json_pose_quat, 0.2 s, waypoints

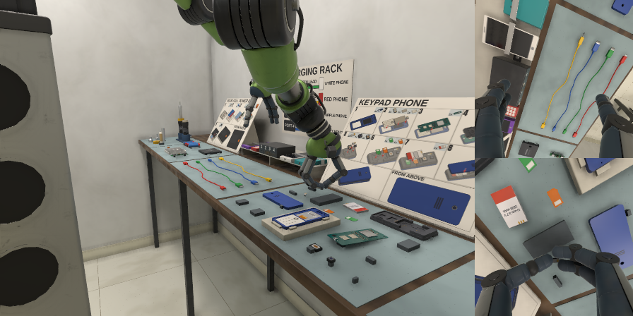R 529 -82 32, 0 0 -100, -77 63 0, 2, tips 0 -10 129, 12 6 130, -12 12 132. L 638 239 186, 0 0 -100, -100 0 0, 126, tips 0 75 145, 12 -74 147, -12 -74 147. Base. Camera -132 -477 280, 66 72 -21, 74 -68 -2
{"right": {"position": [0.529, -0.082, 0.032], "rotation": [0.001, -0.428, 0.904, 0.001], "gripper": 0.002, "thumb": [0.000, -0.010, 0.129], "index": [0.012, 0.006, 0.130], "middle": [-0.012, 0.012, 0.132]}, "left": {"position": [0.638, 0.239, 0.186], "rotation": [0.001, 0.707, -0.707, -0.001], "gripper": 0.126, "thumb": [0.000, 0.075, 0.145], "index": [0.012, -0.074, 0.147], "middle": [-0.012, -0.074, 0.147]}, "base": [0.000, 0.000, 0.000]}

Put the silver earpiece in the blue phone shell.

{"right": {"position": [0.505, -0.094, 0.037], "rotation": [0.002, -0.321, 0.947, 0.001], "gripper": 0.000, "thumb": [0.000, -0.007, 0.128], "index": [0.012, 0.007, 0.131], "middle": [-0.012, 0.007, 0.129]}, "left": {"position": [0.637, 0.239, 0.186]}}
